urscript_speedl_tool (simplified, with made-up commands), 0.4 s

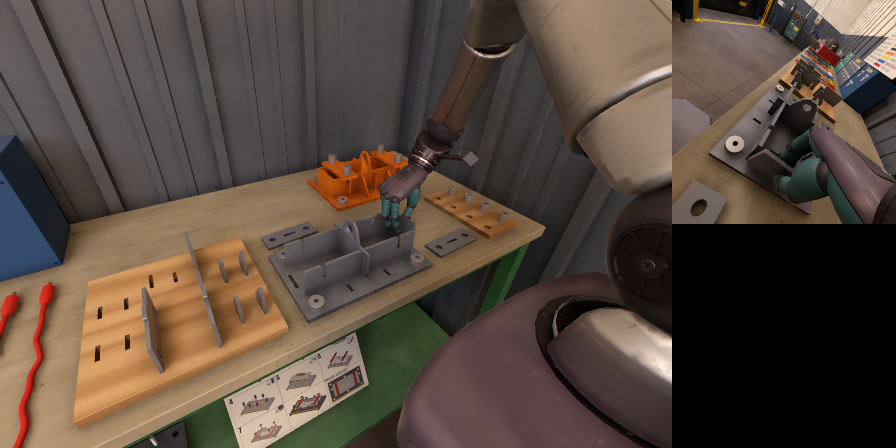R 147 401 586, 0 100 -6, -86 -3 -51, 2, tips 16 37 124, 24 54 125, 7 54 125, -10 43 56, -22 42 51. Base. Camera 434, 0 56 83, 100 -1 0

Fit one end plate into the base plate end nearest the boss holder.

speedl(in_tool([0.012, -0.001, 0.016, -0.04, -0.08, 0.00]), a=5)
rq_move(255)
set_thumb([0.000, 0.000, 0.000])
set_index([0.000, 0.000, 0.000])
set_middle([0.000, 0.000, 0.000])
set_ring([0.000, 0.000, 0.000])
set_little([0.000, 0.000, 0.000])
set_base([0.000, 0.000, 0.000])
